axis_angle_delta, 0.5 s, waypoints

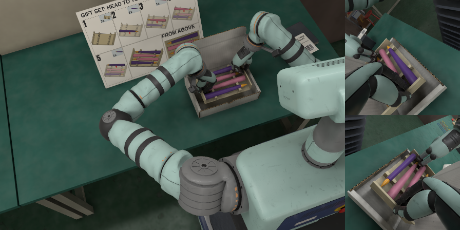R 463 -81 93, 0 -26 -96, -1 96 -26, 0, tips 13 33 104, 17 45 106, 4 46 106. L 435 87 91, -1 27 -96, -2 96 27, 0, tips 12 -33 104, 16 -45 105, 3 -46 105. Base. Camera -75 312 1065, 42 -9 -90, -32 -95 -5

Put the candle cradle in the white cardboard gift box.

right position: 1.1 0.2 -4.9; rotation: -0.45 -0.61 0.65 0.7; thumb: 0.0 1.5 -0.6; index: 0.0 -1.0 -0.5; middle: 0.0 -0.7 -0.3
left position: 1.0 0.2 -4.9; rotation: 0.10 -0.69 0.72 0.3; thumb: 0.2 -1.3 -0.5; index: 0.0 1.1 -0.5; middle: 0.0 0.6 -0.3
base: 0.0 0.0 0.0
